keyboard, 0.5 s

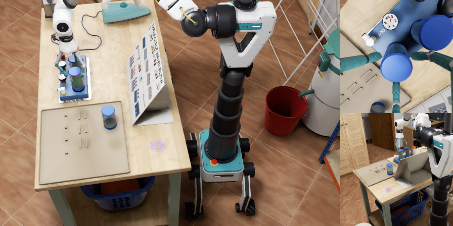R -426 1408 1358, 0 100 -1, 89 0 45, 64, tips 0 -38 200, 33 19 199, -33 19 199. Base. Camera 2414, 1 78 62, 100 -1 0

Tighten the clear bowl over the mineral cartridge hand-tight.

> e3 x26 thumb 0 17 -4 index -21 -12 -6 middle 21 -12 -6
